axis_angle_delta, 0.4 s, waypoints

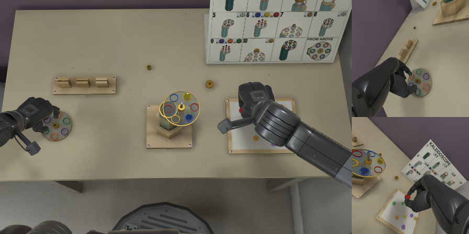R 484 -113 196, 0 -1 -100, 92 39 -1, 4, tips 15 33 124, 16 60 125, 7 45 63, -10 43 56, -22 42 51. L 352 421 52, 0 1 -100, -94 33 0, 17, tips 14 -24 124, 15 -70 125, 7 -43 74, -10 -41 66, -22 -39 59. Base. Camera 139 -16 1091, 30 7 -95, 25 -97 1

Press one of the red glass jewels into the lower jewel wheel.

right position: -1.5 8.6 3.0; rotation: 0.07 -0.02 -1.00 2.0; gripper: 0.0; thumb: 0.2 1.5 -0.5; index: 0.2 -1.4 -0.5; middle: 0.0 0.0 0.0; ring: -0.1 0.0 0.0; little: 0.1 0.0 0.0
left position: 0.0 0.0 0.0; gripper: 1.7; thumb: 0.0 0.0 0.0; index: 0.0 0.0 0.0; middle: 0.0 0.0 0.0; ring: 0.0 0.0 0.0; little: 0.0 0.0 -0.1
base: 0.0 0.0 0.0
